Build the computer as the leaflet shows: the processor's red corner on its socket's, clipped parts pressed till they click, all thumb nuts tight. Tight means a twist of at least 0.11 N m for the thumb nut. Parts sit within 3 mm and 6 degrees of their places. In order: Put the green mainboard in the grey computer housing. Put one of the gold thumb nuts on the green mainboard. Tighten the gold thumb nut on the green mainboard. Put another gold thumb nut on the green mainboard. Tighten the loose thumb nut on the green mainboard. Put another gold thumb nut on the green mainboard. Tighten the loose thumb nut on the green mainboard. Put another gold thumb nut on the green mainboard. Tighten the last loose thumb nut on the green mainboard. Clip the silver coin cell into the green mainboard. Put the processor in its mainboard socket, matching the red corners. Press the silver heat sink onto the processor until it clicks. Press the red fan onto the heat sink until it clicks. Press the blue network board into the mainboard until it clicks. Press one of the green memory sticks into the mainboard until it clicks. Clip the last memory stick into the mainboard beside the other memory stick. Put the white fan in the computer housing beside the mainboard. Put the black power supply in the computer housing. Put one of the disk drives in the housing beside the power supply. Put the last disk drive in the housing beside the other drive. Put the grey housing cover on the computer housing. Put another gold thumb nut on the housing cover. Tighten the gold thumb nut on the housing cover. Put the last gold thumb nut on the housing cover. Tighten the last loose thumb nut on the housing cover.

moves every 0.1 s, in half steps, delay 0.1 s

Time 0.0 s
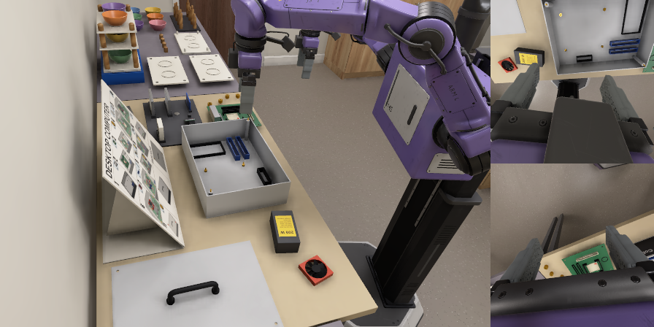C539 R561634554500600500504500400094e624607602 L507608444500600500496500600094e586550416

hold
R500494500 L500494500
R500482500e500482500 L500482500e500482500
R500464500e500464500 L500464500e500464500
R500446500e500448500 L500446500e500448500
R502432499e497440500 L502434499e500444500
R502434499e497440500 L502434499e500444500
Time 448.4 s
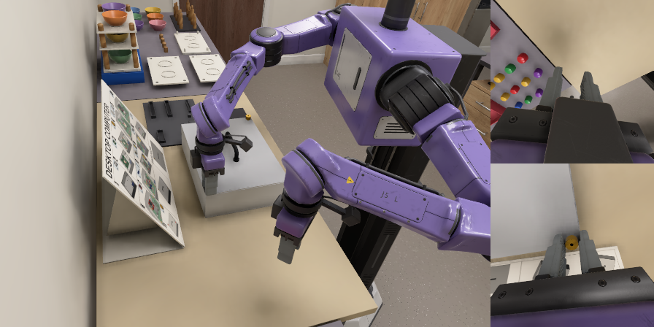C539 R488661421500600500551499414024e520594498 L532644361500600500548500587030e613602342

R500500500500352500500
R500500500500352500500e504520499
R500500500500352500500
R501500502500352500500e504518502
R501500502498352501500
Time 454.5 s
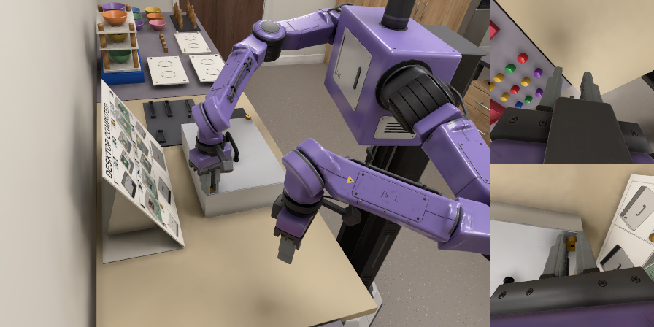C539 R488661421500600500422500438030e520589497 L532644361500600500548500587030e613601343

hold
R501500502500500500500
hold
R501500502500492500500
R501500502500454500500e498514504
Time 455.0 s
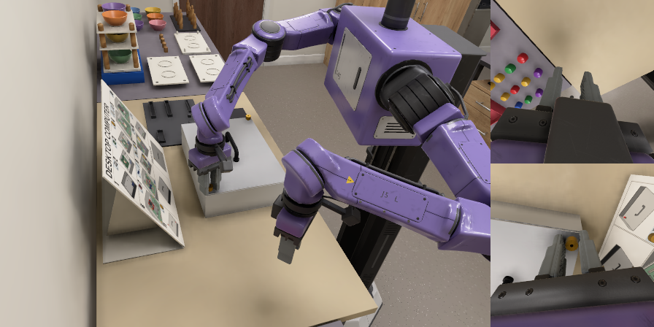C539 R488661421500600500422500437024e520589497 L532644361500600500548500587030e613601343

R501500502500408500500
R500500500500374500500
R500500500500358500500e502518503
R502500499500354500500
R500500500498352501500e499522506
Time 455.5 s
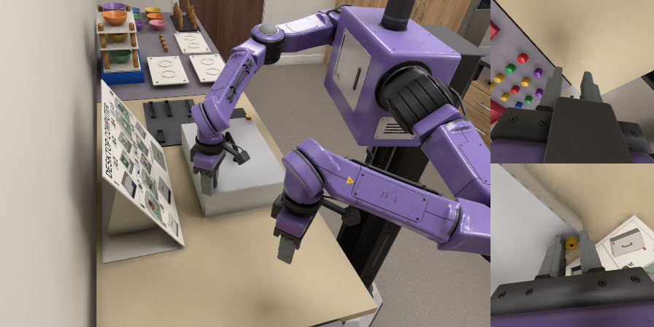C539 R488661421500600500490500400024e520592497 L532644361500600500549500587030e612602342

R500500500498352501500
R500500500500352500500
R501500502500352500500e502520503
R501500502500352500500
R501500502500352500500
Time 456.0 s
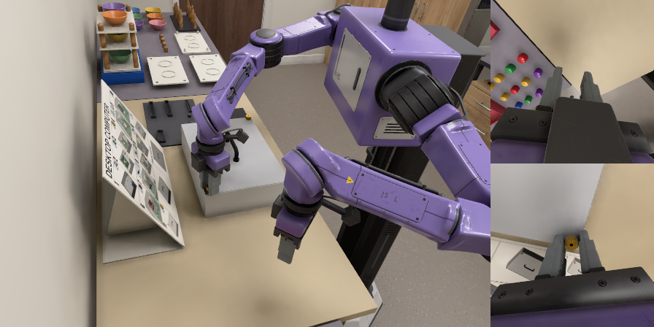C539 R488661421500600500581500442024e520596498 L532644361500600500548500587030e612602342

R500500500500352500500e504516499
R500500500500352500500
R500500500498352501500
R500500500498352501500e501514502
R498500501498352501500
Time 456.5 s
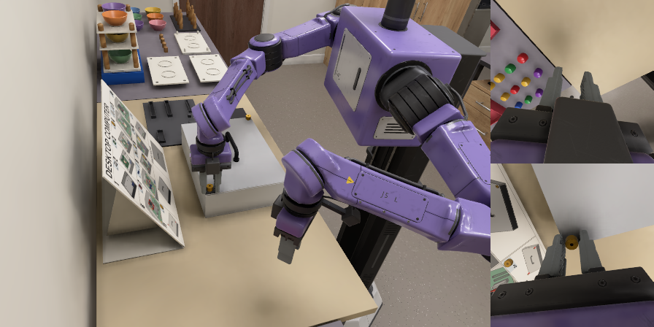C539 R488661421500600500591500541024e520598499 L532644361500600500548500587030e613602342

R500500500500352500500e506518498
R500500500500352500500
R500500500500352500500
R500500500498352501500e502512499
R501500502498352501500
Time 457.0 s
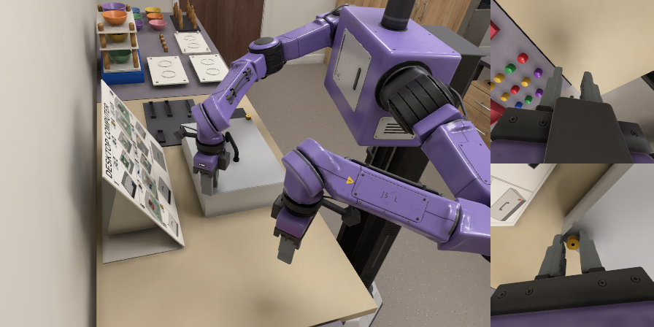C539 R488661421500600500511500599024e521600498 L532644361500600500548500587030e612602342

R501500502498352501500e502516499
R498498501500352500500
R500500500500352500500e505512496
R500500500500352500500
R500500500498360501500e502512499
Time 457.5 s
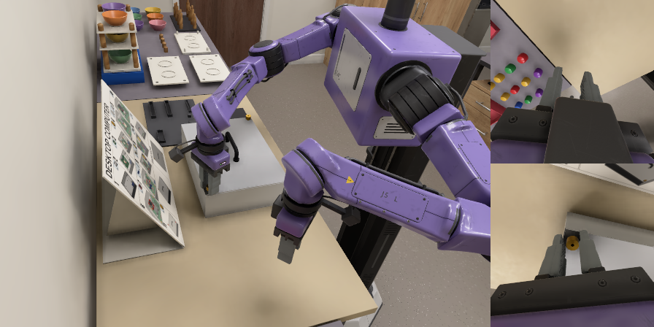C539 R488661421500600500419500559024e522603498 L532644361500600500548500587030e612602342

R500498500498400501500
R500500500500444500500
hold
hold
hold
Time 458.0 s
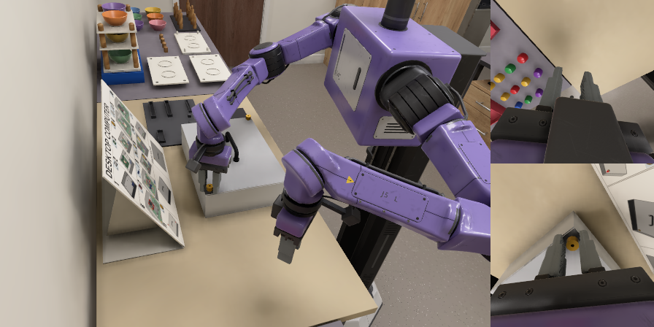C539 R488661421500600500402500518024e522603498 L532644361500600500548500587030e613602342

R501500502500500500476
hold
R501500502
hold
R501500502500508500500
R501500502500546500500
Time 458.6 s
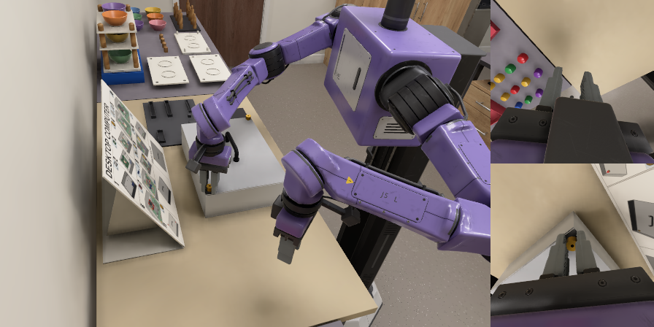C539 R488661421500600500402500518016e522603498 L532644361500600500548500587030e613602342

R501500502500592500500e497496502
R501500502500628500500
R501500502500644500500e498496504
R501500502500648500500
R503500500500648500500e498494501
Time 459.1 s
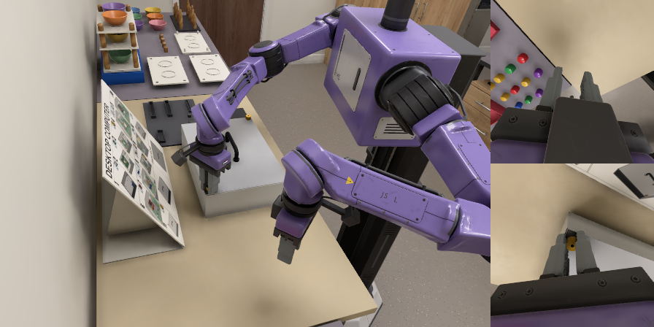C539 R488661421500600500429500570016e522602498 L531645361500600500548500587030e612602342

R503500500500648500500
R503500500500648500500e497496500
R503500500500648500500
R502500499500648500500
R503500498500648500500e497488500
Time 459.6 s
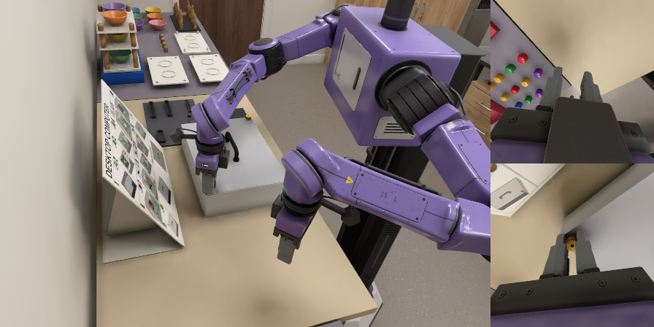C539 R488661422500600500524500597016e521601498 L531644361500600500548500587030e612602342

R503498498500648500500
R503498498500650500500e498492497
R502498496500650500500
R500498497500648500500
R500498497500648500500e498486497
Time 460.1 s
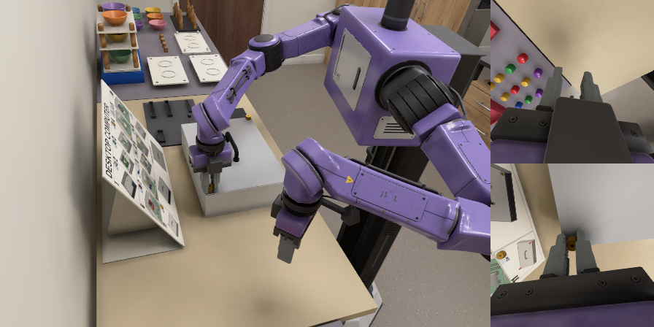C539 R488661422500600500599500517016e520597499 L531644361500600500549500587030e612602342

R500498497500648500500
R500498497500648500500e499490498
R499498496500648500500
R499498496500648500500
R498498497500648500500e500484493
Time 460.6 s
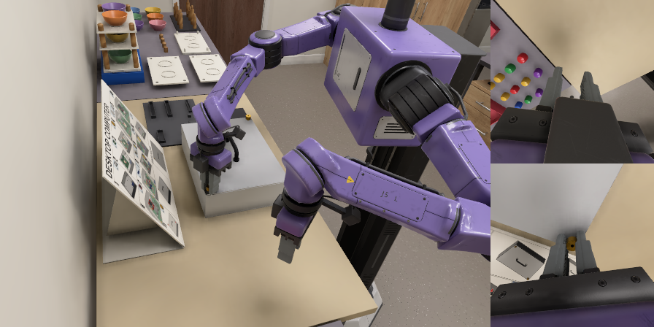C539 R488662422500600500565500424016e520594498 L532644361500600500548500587030e613602342

R498498497500648500500
R499498498500650500500e498486501
R499498498500650500500
R499498498500648500500e499484496
R497498500500640500500
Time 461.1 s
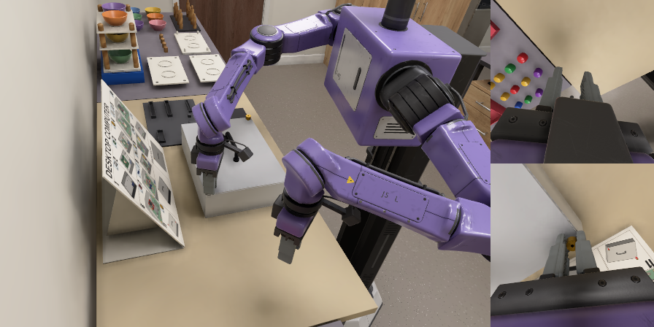C539 R488662421500600500466500406016e520591498 L532644361500600500548500587030e613602342

R497498500500602500500
hold
hold
hold
hold
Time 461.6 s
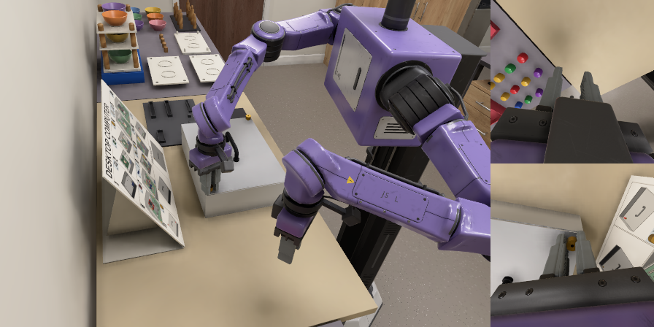C539 R488662421500600500422500437016e520589497 L532644361500600500548500587030e613602342

hold
R498498501500500500515
R498498501500500500508
hold
hold
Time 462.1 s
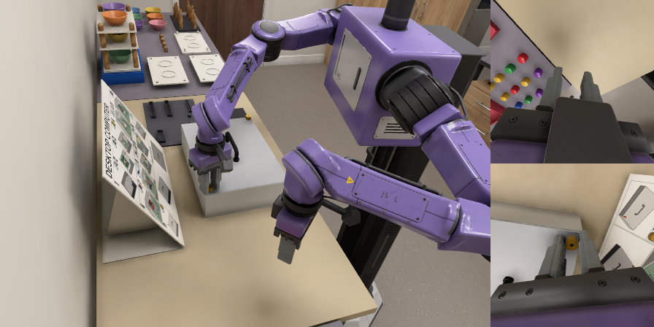C539 R488661421500600500422500438024e520589497 L532644361500600500548500587030e612602342

R500500500500474500500
R500500500500430500500e500514500
R500500500500388500500
R500500500500364500500e501520502
R501500502500356500500
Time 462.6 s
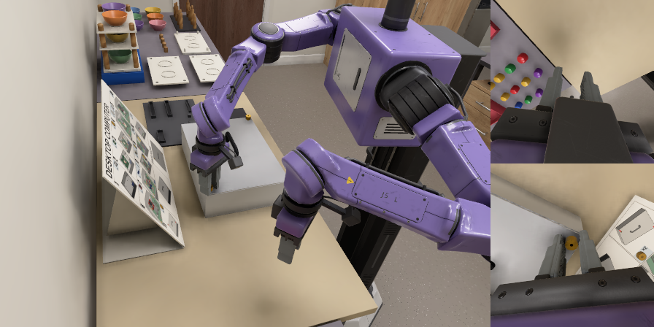C539 R488661421500600500460500408024e520591498 L532644361500600500548500587030e612602342

R501500502500354500500e501522502
R501500502500352500500
R500500500500352500500e503522500
R500500500498352501500
R500500500498352501500e500518500
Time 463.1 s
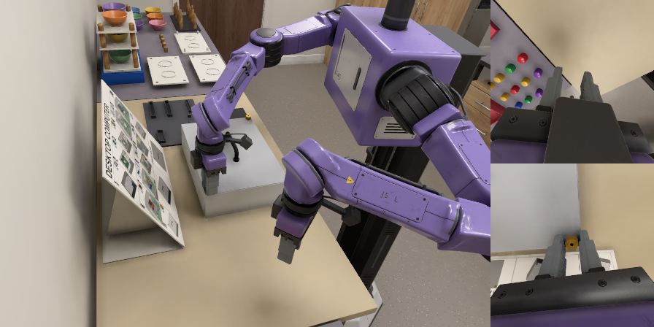C539 R488661421500600500559500419024e520595498 L532644361500600500548500587030e613602342

R500500500498352501500
R500500500500352500500e506518501
R501500502500352500500
R500500500500352500500e506516501
R500500500500352500500
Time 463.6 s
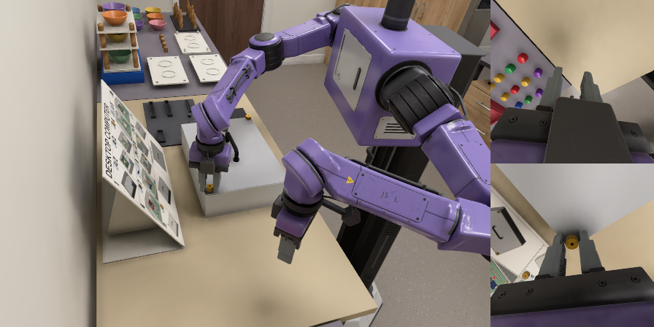C539 R488661421501600500599499510024e520598498 L532644361500600500548500587030e613602342

R500500500498352501500e503514500
R500500500498352501500
R501500502498352501500e501516502
R498500501498352501500
R500500500500352500500e506514498
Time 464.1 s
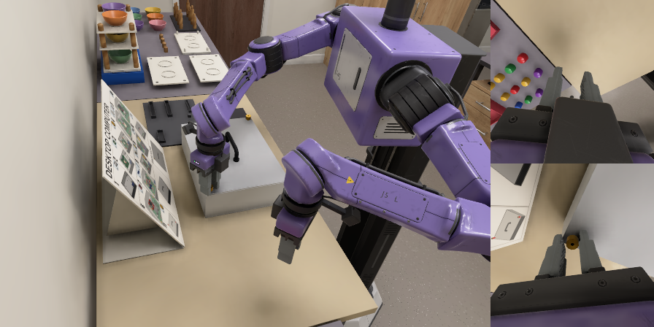C539 R488661421501600500550500586024e521600498 L532644361500600500548500587030e613602342

R500500500500352500500
R500500500500352500500e506512498
R500500500498352501500
R500500500498352501500e503512500
R501500502498352501500
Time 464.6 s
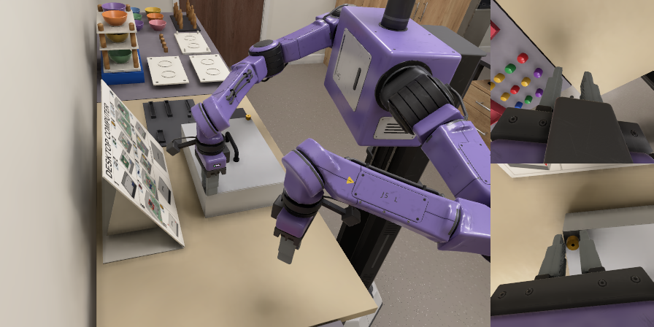C539 R488661421500600500442500581024e522602498 L532644361500600500548500587030e612602342

R500500500498352501500e503512500
R500500500500378500500
R500500500500422500500
R500500500500464500500
hold
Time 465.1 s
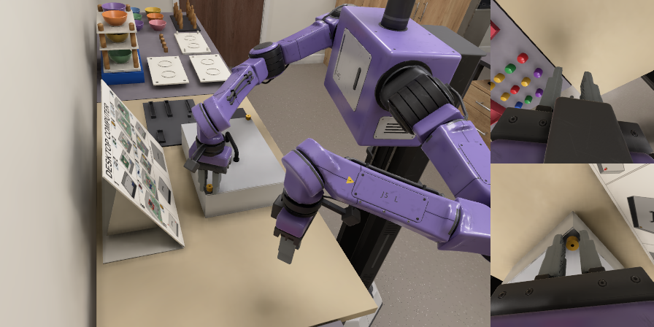C539 R488661421500600500402500520024e522603498 L532644361500600500548500587030e613602342

hold
hold
R501500502500500500476
hold
hold
hold
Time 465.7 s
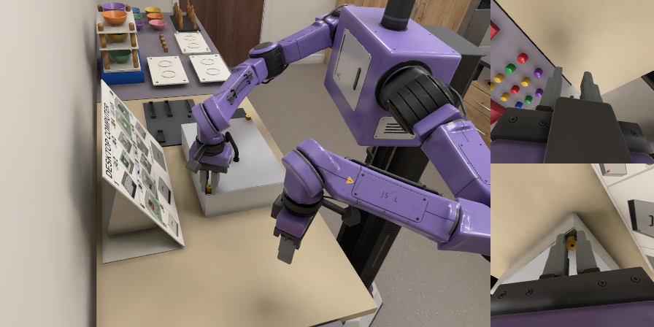C539 R488661421500600500402500519016e522604498 L532644361500600500548500587030e613602342

R500500500500526500500
R500500500500570500500e500498500
R500500500500612500500
R500500500500636500500e498496501
R500500500500644500500
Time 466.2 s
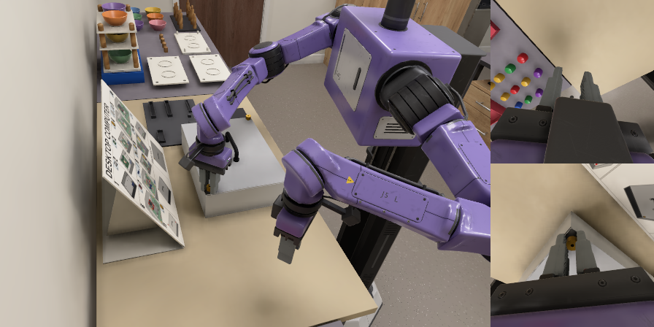C539 R488661421500600500416500555016e522603498 L532644361500600500548500587030e612602342

R502498499500648500500e498494501
R502498499500648500500
R502498499500648500500e498492501
R502498499500648500500
R502498499500648500500e497488500
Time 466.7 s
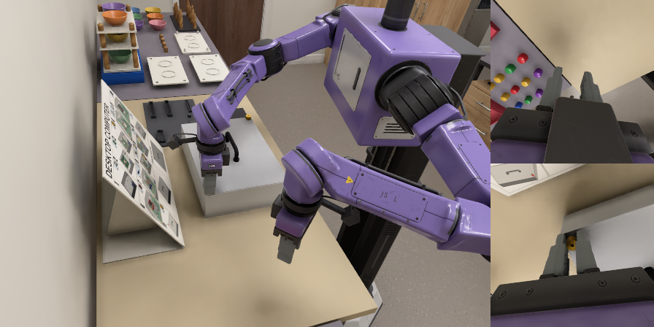C539 R488661422500600500504500600016e521601499 L531644361500600500549500587030e612602342

R502498499500648500500
R502498499499648498500e497494500
R502498499499648498500
R502498499499648498500
R500498497500648500500e499486498
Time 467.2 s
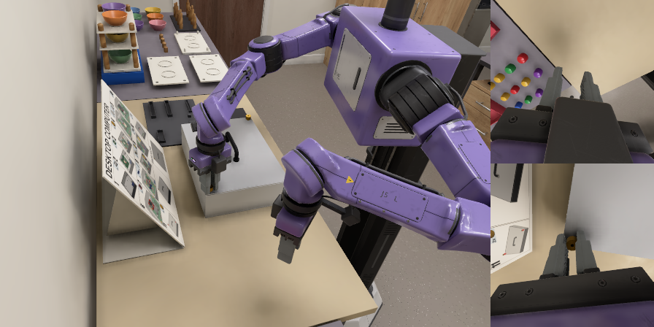C539 R488662422500600500589500546016e520599499 L532644361500600500549500587030e612602342

R500498497500648500500
R500498497500648500500e499490496
R500498497500648500500
R500498497500648500500
R500498497500648500500e500488500
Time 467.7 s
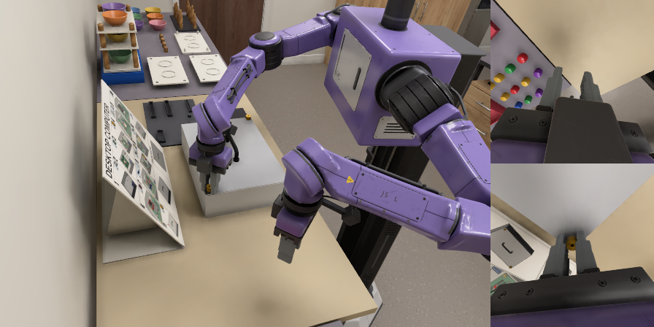C539 R488662422500600500590500456016e520596498 L532644361500600500548500587030e613602342

R499498498500648500500
R499498498500648500500
R499498498500648500500e499482496
R499498498500648500500
R499498498500648500500e500484500
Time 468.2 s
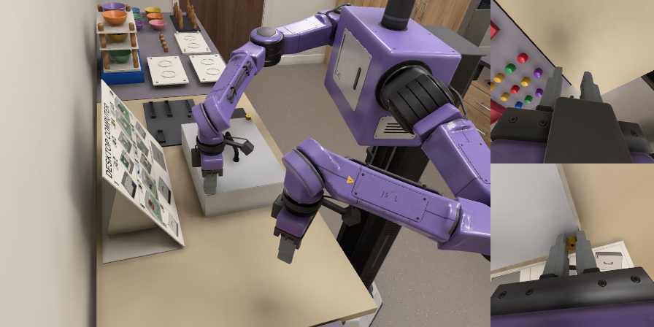C539 R488662421500600500497500400016e520592498 L532644361500600500548500587030e613602342

R499498498500648500500
R499498498500624500500
R500498500500580500500
hold
hold
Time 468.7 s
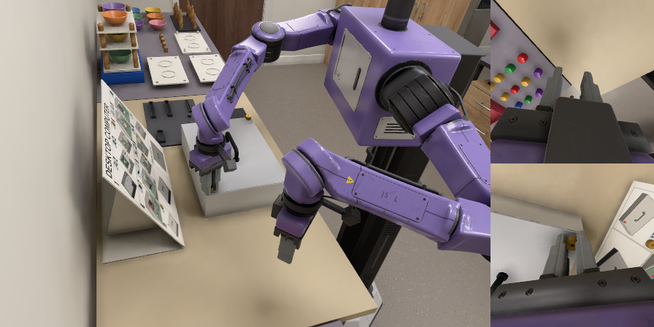C539 R488662421500600500423500436016e520589497 L532644361500600500548500587030e613602342

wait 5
R500496500
hold
hold
R500496500500500500514
R500496500500500500508
hold
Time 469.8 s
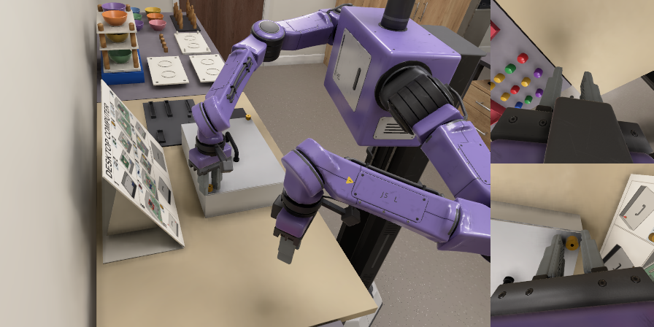C539 R488661421500600500422500438030e520589497 L532644361500600500548500587030e612602342

hold
R498500501500478500500e500510503
R500500500500436500500
R500500500500396500500
R501500502500374500500e501518504
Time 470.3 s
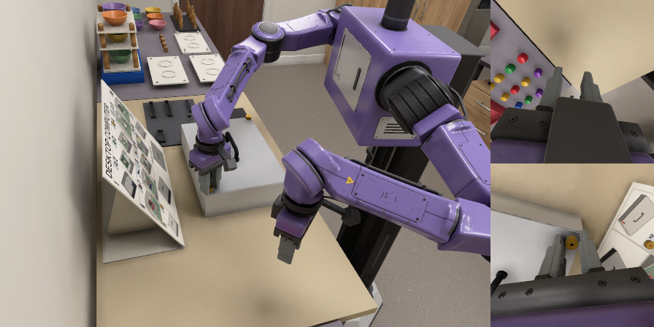C539 R488661421500600500441500419024e520590497 L532644361500600500548500587030e612602342

R501500502500366500500
R500500503500364500500e500520507
R500500500498362501500
R500500500500362500500e502518503
R500500500500364500500
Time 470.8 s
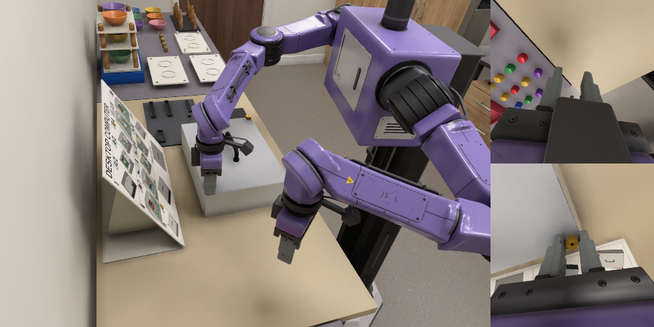C539 R488661421500600500532500405024e520594498 L532644361500600500548500587030e613602342

R500500500500364500500e503518500
R500500500500364500500
R500500500500362500500e504518502
R501500502500362500500
R500500500500362500500
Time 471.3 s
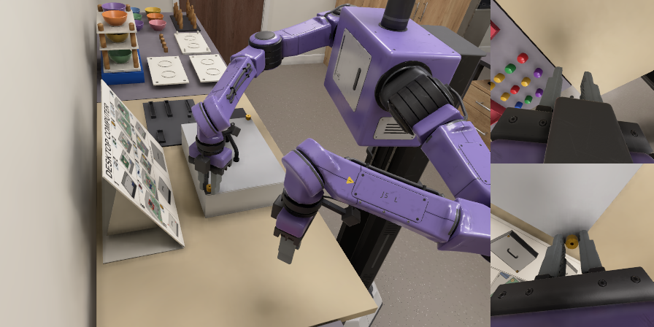C539 R488661421500600500596500472024e520597498 L532644361500600500548500587030e613602342

R500500500500364500500e504514502
R500500500498364501500
R500500500498364501500
R498500501500364500500e504512499
R500500500500362500500
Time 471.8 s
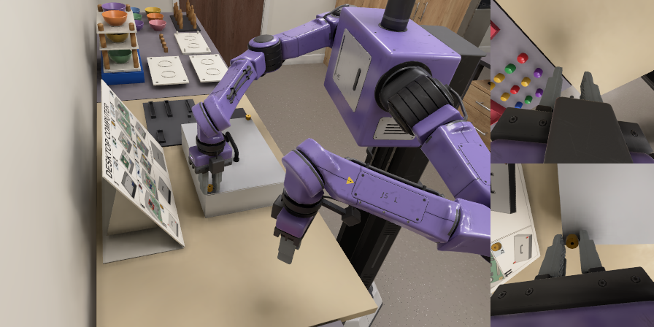C539 R488661421500600500578500563024e520599499 L532644361500600500548500587030e612602342

R501500502500362500500e505518496
R500500500498362501500
R501500502500364500500
R500500500500364500500e506510501
R500500500500364500500
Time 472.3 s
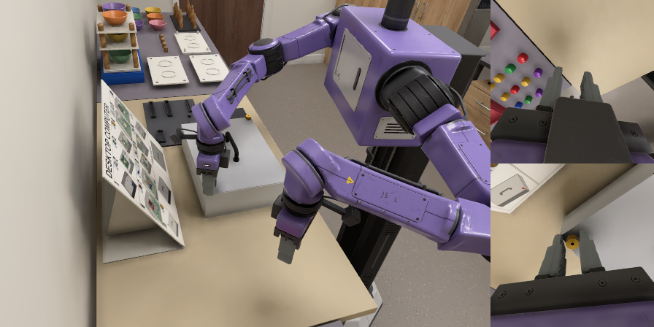C539 R488661421500600500492500600024e521601498 L532644361500600500548500587030e612602342

R500500500500386500500
R500500500498428501500
R500500500498466501500
hold
hold
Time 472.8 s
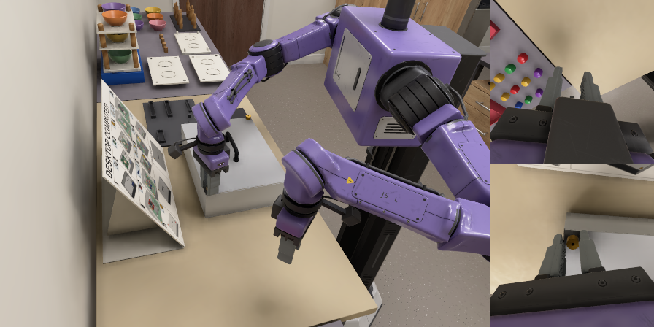C539 R488661421500600500444500583024e521602498 L532644361500600500548500587030e613602342

hold
R500500500500500500476
hold
hold
hold
R502500499500526500500
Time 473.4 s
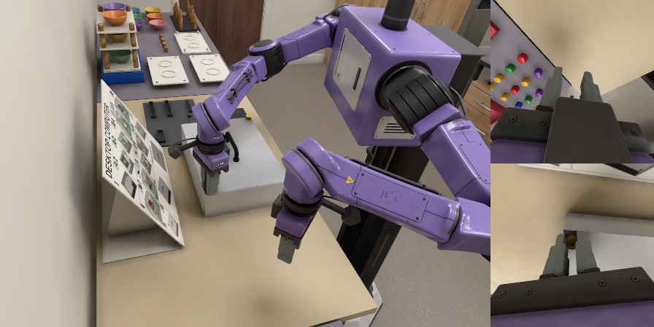C539 R488661421500600500444500583016e521602498 L532644361500600500548500587030e612602342

R502500499500570500500e500500497
R502500499500612500500
R502500499502636499500e502496499
R502500499500646500500
R502500499499648498500e496492498
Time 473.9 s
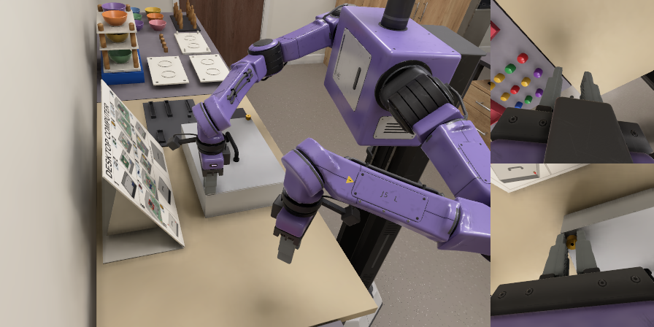C539 R488661422500600500500500600016e521601498 L532644361500600500548500587030e612602342

R502500499500648500500
R502500499499648498500e497490500
R500500500500648500500
R500498500500648500500e497492500
R500498500500648500500
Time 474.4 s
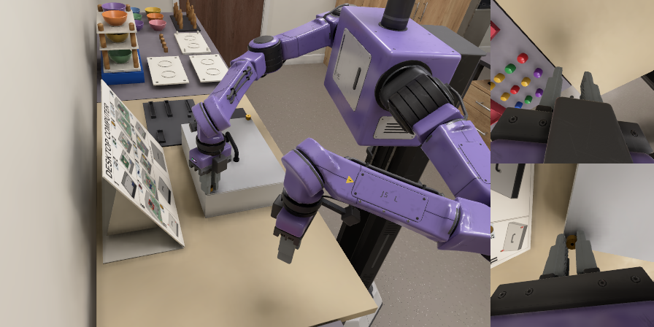C539 R488661422500600500586500551016e520598499 L532644361500600500548500587030e612602342

R502498499500648500500e498490497
R502498499500648500500
R502498499500646500500e499488498
R502498499500646500500
R502498499500648500500e499488498
